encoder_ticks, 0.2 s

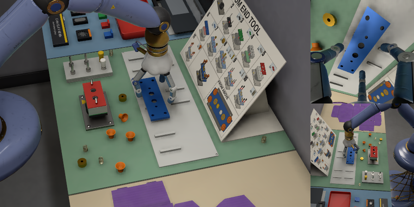R joints 6 43 15 86 -13 53 17, 588 40 47, 0 0 -100, 100 -6 0, 94, tips 0 -55 147, 47 28 147, -47 27 147. Torso joints 539. Base. Camera 231 -1067 1092, 22 69 -69, 95 -30 0
2115,2532,2222,3027,1898,2653,2241,94,0,-55,147,47,28,147,-47,27,147,539,0,0,2048

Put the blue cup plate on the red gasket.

2112,2546,2218,3031,1894,2634,2242,94,0,-55,147,48,28,147,-47,27,147,539,0,0,2048
